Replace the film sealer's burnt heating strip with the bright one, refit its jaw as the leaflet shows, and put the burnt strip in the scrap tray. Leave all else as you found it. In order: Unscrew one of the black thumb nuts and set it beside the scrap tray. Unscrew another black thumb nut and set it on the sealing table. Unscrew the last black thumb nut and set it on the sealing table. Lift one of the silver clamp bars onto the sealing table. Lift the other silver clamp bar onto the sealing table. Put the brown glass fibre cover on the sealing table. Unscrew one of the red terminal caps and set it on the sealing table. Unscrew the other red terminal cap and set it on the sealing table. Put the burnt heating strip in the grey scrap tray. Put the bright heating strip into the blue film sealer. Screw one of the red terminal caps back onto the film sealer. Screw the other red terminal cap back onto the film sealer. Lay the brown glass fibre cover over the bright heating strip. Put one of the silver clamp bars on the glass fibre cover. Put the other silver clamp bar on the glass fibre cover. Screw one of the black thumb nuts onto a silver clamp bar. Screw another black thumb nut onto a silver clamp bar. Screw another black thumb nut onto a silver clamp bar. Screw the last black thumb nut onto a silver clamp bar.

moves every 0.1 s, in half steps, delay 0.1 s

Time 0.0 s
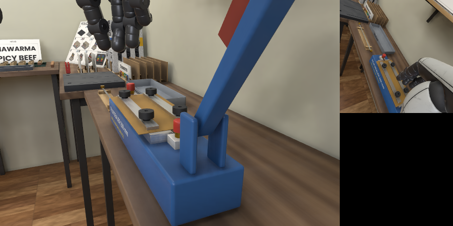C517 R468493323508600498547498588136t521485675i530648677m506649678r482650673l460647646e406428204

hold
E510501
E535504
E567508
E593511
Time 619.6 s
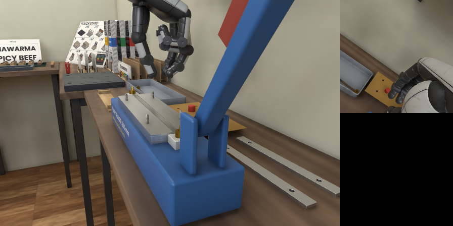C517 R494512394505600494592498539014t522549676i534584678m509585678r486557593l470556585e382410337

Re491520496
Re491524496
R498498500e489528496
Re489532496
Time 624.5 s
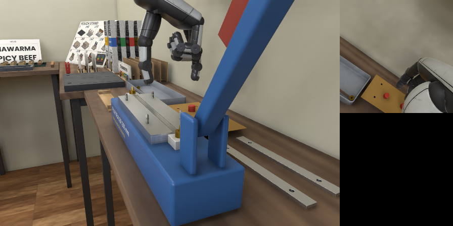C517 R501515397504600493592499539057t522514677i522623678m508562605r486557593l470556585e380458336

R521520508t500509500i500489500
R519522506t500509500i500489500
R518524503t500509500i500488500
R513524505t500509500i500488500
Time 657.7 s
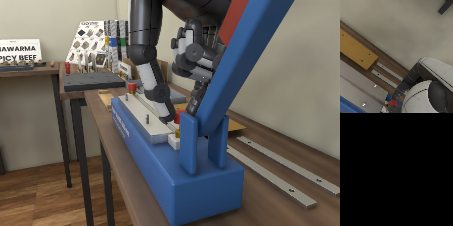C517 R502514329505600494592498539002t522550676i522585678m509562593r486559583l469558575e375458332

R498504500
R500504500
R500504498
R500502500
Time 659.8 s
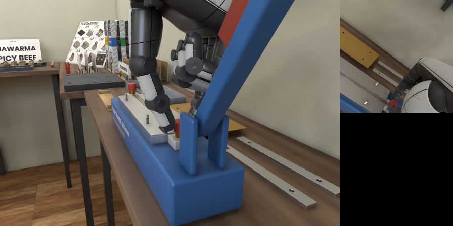C517 R502517329505600494592498539002t522550676i522585678m509562593r486559583l469558575e375458332

Rt501513496i502486495m500501498r499501498l500501499
R498502502t501516495i502485495m500501497l500501498
R498504502t502518494i503483494r500501498
R498506500i503484494m500501498r500501498
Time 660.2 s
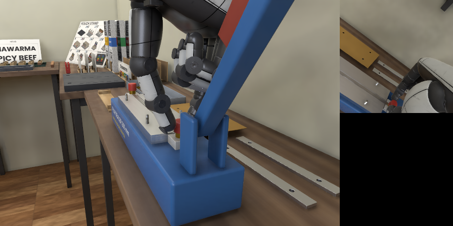C517 R502517329505600494592498539002t521551676i523584677m509563591r485560581l469559574e375458332

hold
R500508500l500500499
hold
R498510500
R498512500
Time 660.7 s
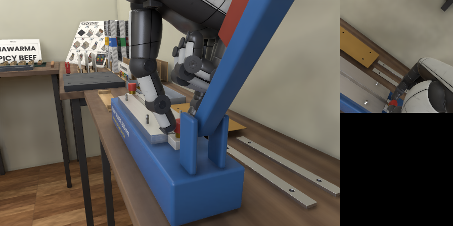C517 R502518329505600494592498539002t522551676i523584677m509564589r486561580l468559572e374458332

hold
R500514500
hold
R500516498
hold
R498518500
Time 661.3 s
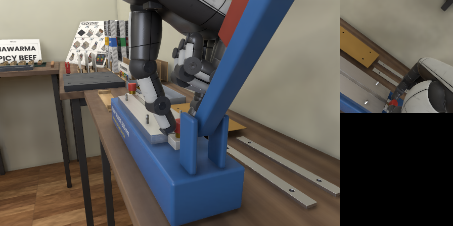C517 R502518329506600494592497539002t522551676i523583677m509564589r486561580l468559572e374458332

hold
R500500500500500500500
R500498498
R500502498
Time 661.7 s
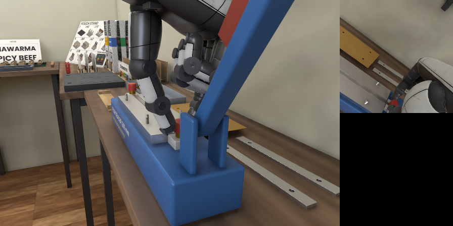C517 R502518329506600494592497539002t522551676i523583677m509564589r486561580l468559572e374458332

hold
hold
hold
R500500500
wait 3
R500500500
hold
hold
Rt503517494i502485495
Rt503516495
Rt501508498i500493498
Rt499500500i500500499
Rt500499500i500501500
Rt500499500i500502500
Rt500499499i500502500
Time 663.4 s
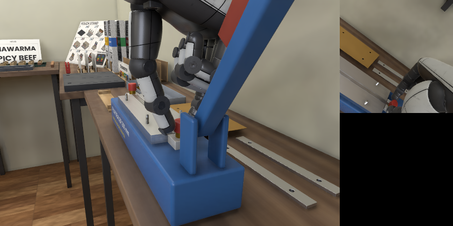C517 R503518329506600494592497539005t522549677i523585677m509564589r486561580l468559572e374458332

Rt500497500i500503500
Rt500496500i500503500
R498498500i500501500m500500501r500500501l500500501
Rt500496500i499501501m500501505r500500504l500499502
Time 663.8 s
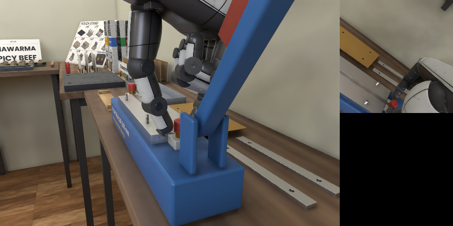C517 R503518329505600494592497539010t522545676i523588677m509564589r486561580l468559572e374458332

Ri499502501m500498509r500499506l501497507
Rm500495508r500497510l501498504
Ri499501500m500498508l502498507
Ri499501500m499500507r500500503l501499506
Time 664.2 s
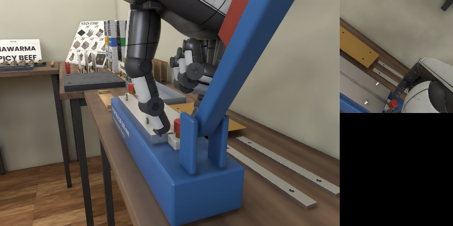C517 R502518329506600494592497539012t521542676i522591678m509561599r486558589l469556578e374458332

R498496500500500502500m499502505r500500503l501499505
Rm500501503
Rl501500501
Rm500500501r500499501
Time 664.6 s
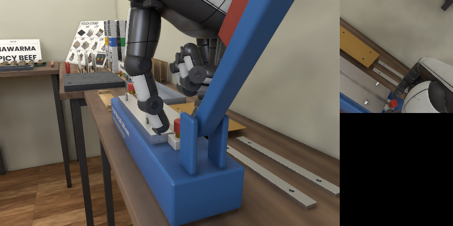C517 R502518329505600494592498539014t521542676i522592678m509562605r486558593l470555584e375458332

Rr500499501
hold
R500492502
R500482502
R500474510
R500470524
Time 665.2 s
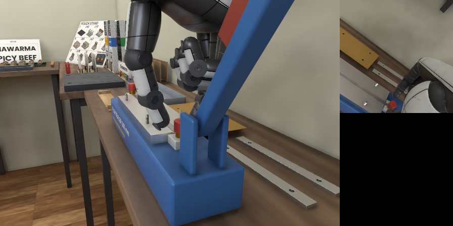C517 R502515329505600494592498539013t521542676i522592678m509562605r486557594l470555584e375458332

R498474546
R498482567
R498488577500500498500
R496492579503500496500
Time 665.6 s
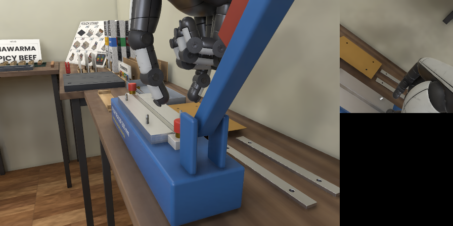C517 R502511340505600493592498539013t521542676i522592678m509562605r486557594l470555584e373458332

R498496579503500494500
R504498578503500494500
R506502578503500496500
R506502578503500494500
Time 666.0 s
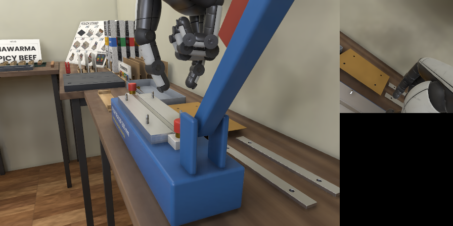C517 R502510357508600495592495539013t522542676i522592678m509562605r486557594l470555584e371458332

R503502574
R500502567503500496500
R501502551503500496500
R502500535503500496500
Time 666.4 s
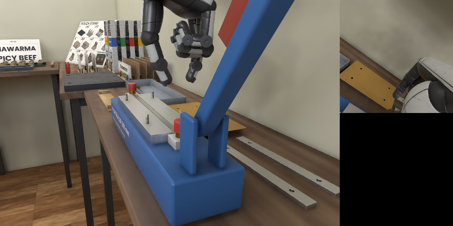C517 R503511373510599495592493539013t522542676i522592678m509562605r486557594l470555584e372458333

R501498518
hold
hold
hold
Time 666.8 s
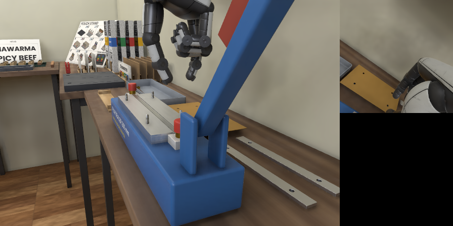C517 R503511377511599496592492539013t522542676i522592678m509562605r486557594l470555584e372458333

hold
hold
hold
R500498498
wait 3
Rt500497501i500504501m500500502
Rt499484503i500518503m499502518
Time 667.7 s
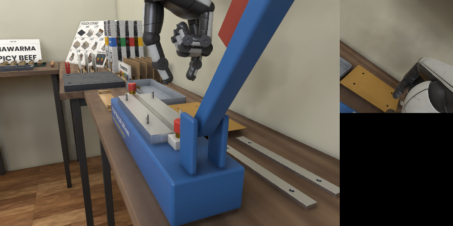C517 R503511376511599496592491539014t522542676i522592678m509562605r486557594l470555584e372458333

Rt499465503i505537503m498516547
Rt501457500i510545499m497555564
Rt501461496i506531496m499575547
Ri507517496m502564520
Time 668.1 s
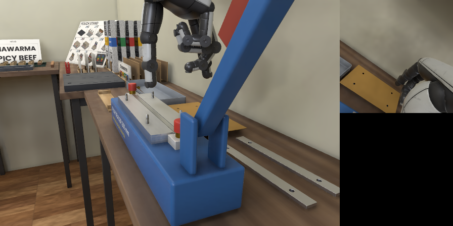C517 R503511376511599496592491539097t521500679i529638680m506599670r486557594l470555584e372458333

Rm503535502
Rt500497499
hold
Ri500501500
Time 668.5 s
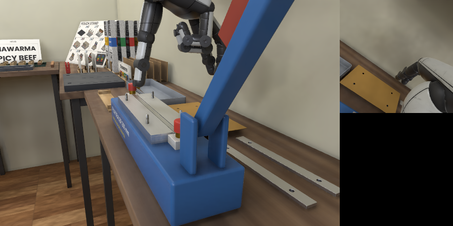C517 R503511376511599496592491539136t521485675i534648677m509649678r486557594l470555584e372458333

hold
hold
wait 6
R503500505t500510501i500496500m500494500
R508500512500500498500i500496500m500488500
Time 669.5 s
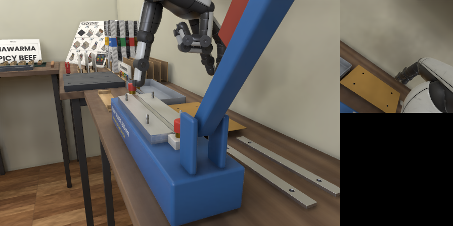C517 R503511376511599496592491539136t521485675i534646678m509649678r486557594l470555584e372458333

R514502521501500496500t500508501m500494501
R519506528503500496500m500495500
R524510537503500496500i501505498
R529512542503502494500i501507498
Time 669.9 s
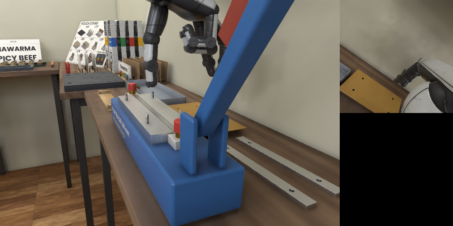C517 R507512381513599497592489538121t522495677i533636681m509639678r486557594l470555584e375458333

R528512544503502492500t500505501r500500499
R525516539t499500500i500508498r500500501
R520530532500500500500t500499500i500504498r500500501
R517546519497500506500
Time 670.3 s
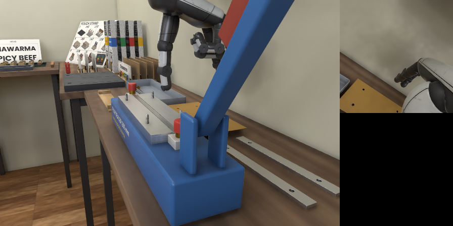C517 R513516391516599498592486538121t521497677i533642679m509638678r486557594l470555584e382458336

R515554509496500511500i500499499
R512554502496500511500i500497499
R506548499499500508500t500501500i501500500m500499500r500500499
R502544500499500506500t500508501i500497501m500495500r500500497l500501498
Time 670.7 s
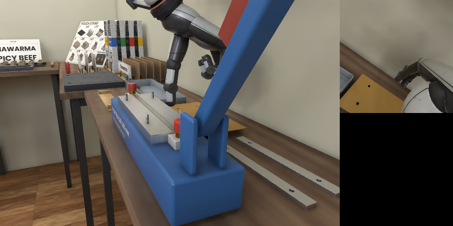C517 R516527393508600494592495538122t521496677i533639678m509638678r486557594l470555584e390460339

R500530500499500504500t500499499i500498500m500500501r500500499l500500501
R500520500t500497499m500502500r500500501l500500501
R500508498500500500500
hold
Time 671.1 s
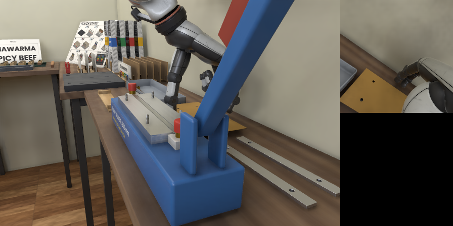C517 R517534393505600494593498538120t521496676i534638678m509637678r486557594l470555585e393461340

hold
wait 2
R498502500
R498506500
R498508500
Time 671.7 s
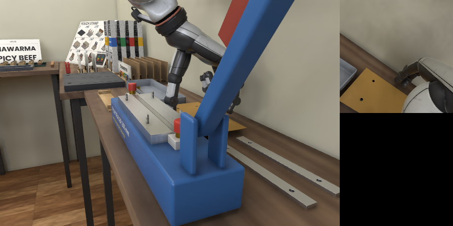C517 R517534393505600494593498538121t521496676i534638678m509638678r486557594l470555585e393461340

R498508500
hold
hold
hold
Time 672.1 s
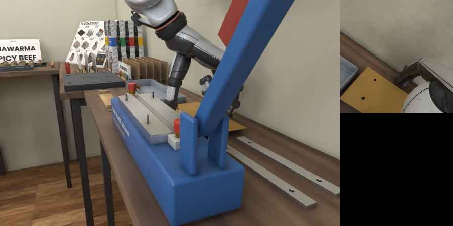C517 R517536393505600494593498538121t521496676i534638678m509638678r486557594l470555585e394461340

hold
R500500498
R500502498
hold
R498502500
R498502500
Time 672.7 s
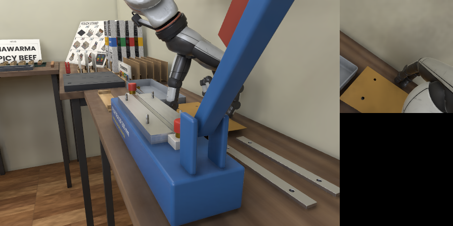C517 R517536393505600494593498538121t521496676i534638678m509638678r486557594l470555585e394461341

R498504500
hold
R498502500
hold
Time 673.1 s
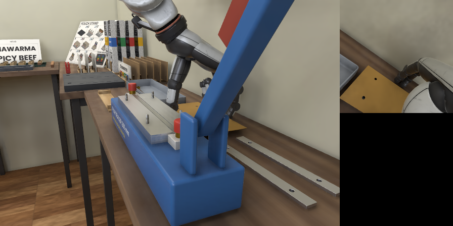C517 R517537393505600494593498538121t521496676i534638678m509638678r486557594l470555585e394461341

R498502500
hold
R498498500m500500501
hold
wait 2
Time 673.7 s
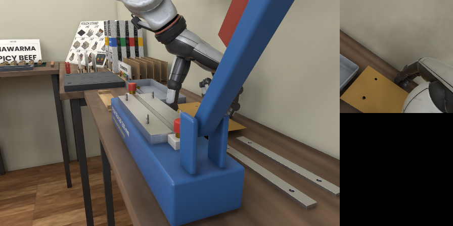C517 R517537394505600494593497538121t521496676i534638678m509638678r486557594l470555585e394461341

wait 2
Rt500503500i500498500m501499500
Rt500506500i500495500m500495500
R498502498t500506500i500495500
Rt500506500i500495500m500495500
Rt500506500i500495500m500495500
R498502500t500506500i500495500m500495500
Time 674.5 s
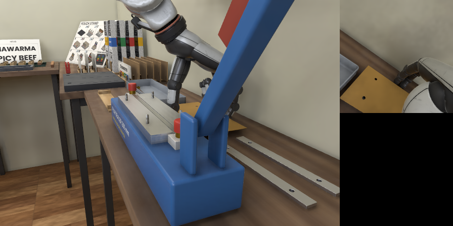C517 R517537393505600494592497538109t522503676i534632678m509635678r486557594l470555585e394461341

Rt500506500i500495500m500495500
Rt500506500i500495500m500495500
Rt500506500i500495500m500495500
Rt500500501i500499500m500495500
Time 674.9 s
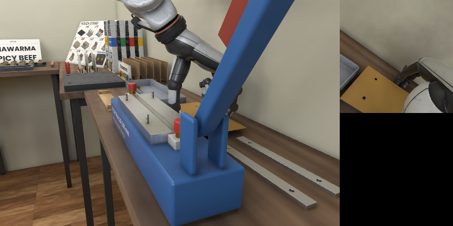C517 R517537394505600494592497538099t521508676i534626678m509631678r486557594l470555585e394461341

Rm500495500
Rm500495500
R498502498t500501500m500500501
Rt500505500i500497500m500499500r500500498l500500498
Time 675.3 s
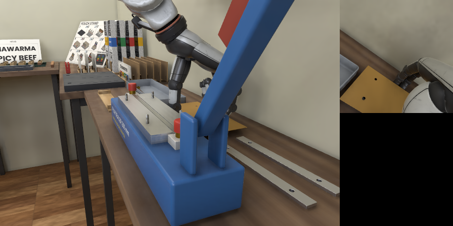C517 R517537394505600494593498538097t521507677i534626678m509626678r486557594l470555585e394461341

Rt500508500i500495500m500498500r500500496l501500496
Rr500500496l501501496
Rt500508500m500497500r500500496l501501496
R500500500m500496500r500500496l501501496
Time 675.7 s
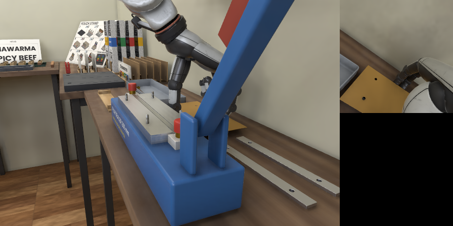C517 R517537394505600494592498538096t521508677i534625678m509626678r486557590l470556581e394461341

R500498500r500501496
R498498498i499495501r500501496l500501497
Rt501507500i499494500m500497500r500501496l500501497
Rt501507500i500495500m500497500r500501496l500501497
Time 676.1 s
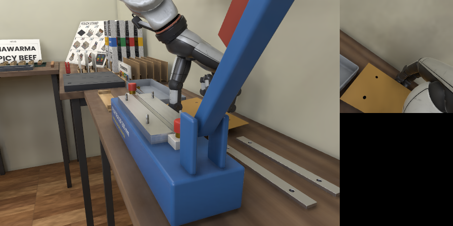C517 R517537394505600494593498538089t521512677i534623678m509623678r486558585l470557577e394461341

R498496500t500507500i500496500m500497500r499501497l500501497
R500494500t500507500i500496500m500496500r499501498
R500494500t500506499i500495500m500496500r499502498l500501499
R500494498t500506499i500495500m500496500l500501499
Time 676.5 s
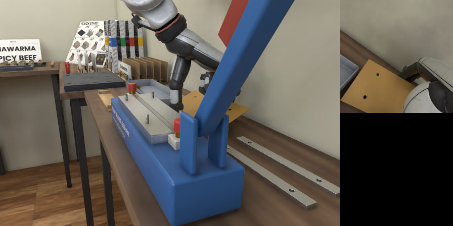C517 R517537394505600494593498538079t521518677i533618678m509619678r486558581l469559573e394461341

R500492498t500506500i500495500m500496500r500502499
R500492498t500505500i500495500m500495500r500502499
R500494498t500505500i500495500m500495500
Rt500505500i500495500m500495500
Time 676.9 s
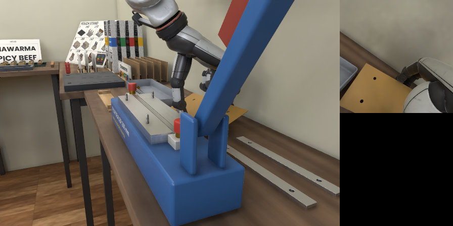C517 R517536394505600494593498538068t522524676i533612678m509614678r486560580l469560572e394461341

Rt500505500i500495500m500496500
Rt500505499i500495499m500496499
Rt500505499i500495499m500496499
Rt500505500i500496500
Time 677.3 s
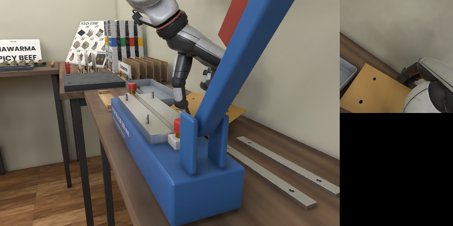C517 R517535393505600494593498538056t522529676i534606678m509607677r486561579l469560572e394461341

Rm500498500
Rt500505499i500497500m500498500
Rt500504499i500498500
R498498500t500491502i500510502m500510502r500498503l501499502
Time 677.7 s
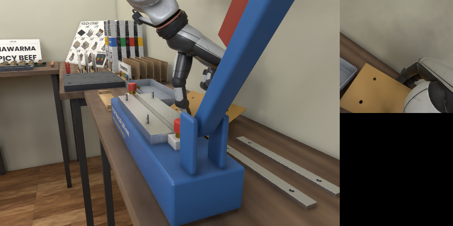C517 R517535393505600494593498538051t521531676i534603678m509604677r486561579l469560572e394461341

Rt500471502i500527502m500527502r500498505l501497507
Rt500464500i500532499m500532500r500497512l501497510
R498496498t500473498i500523498m500523499r500498510l501498508
Rm500510499l501499506
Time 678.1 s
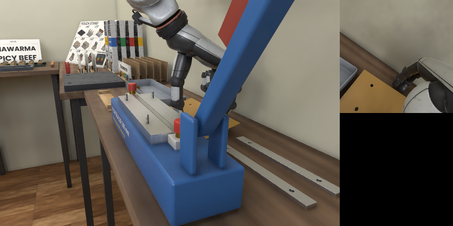C517 R517535394505600494593498538101t521506678i534628679m509629679r486558586l469556579e394461341

Rt500496500r500500503l500500502
Rl500500501
hold
hold
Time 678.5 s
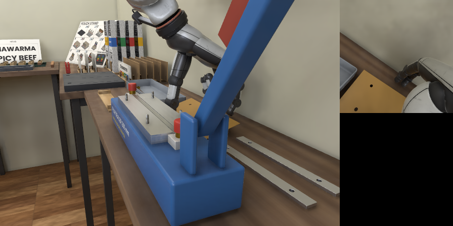C517 R517535393505600494593498538125t521493677i534639678m509639678r486557593l470556584e394461341

hold
hold
R496496497501500496500t500503500i500496500m500496500
R492494497503500492500t500508500i500490500m500490500
R487492494505500487500t500510500i500488500m500488500
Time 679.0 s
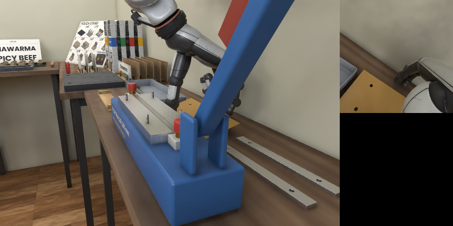C517 R517535393507600494592496538119t521496677i534636678m509636678r486557594l470556584e393461340

R483492491507498483500t500510499i500488500m500488500
R481492492508498479500t500510499i500495500m500495500
R483494491508500479500t500503500i500496500m500496500
R487496494507500485500t500501500i500499500m500499500
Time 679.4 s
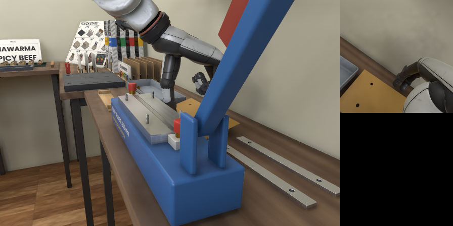C517 R513534392520598500591482538093t521509676i534623678m509624678r486557594l470556584e385459337

R493498495504498491500t500504500i500496500m500496500r500500498l500500499
R496498497t500502500i500499500m500499500r500499500l500500501
Rt500503500i500499500m500498500r500499500l501500500
Rt499500500i500501500m500501500r500500501l500500501
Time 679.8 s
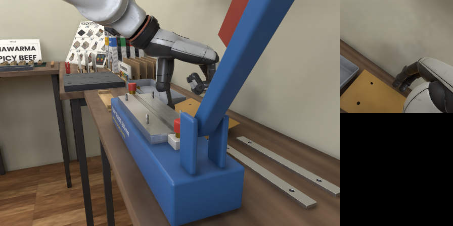C517 R512534391526597502589475538088t521511676i534620678m509621678r486557593l470556584e380458335

Rt499500500
Rt500499500
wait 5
R500500500
R500502500
hold
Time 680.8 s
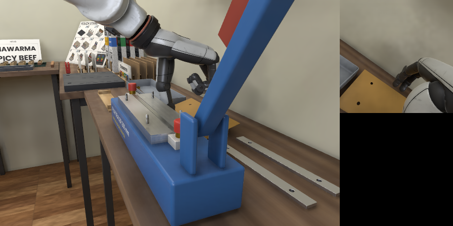C517 R512534391526597502589476538089t521511676i534621678m509622678r486557594l469556585e380458335

R498500498
hold
R500500500
R500500500
hold
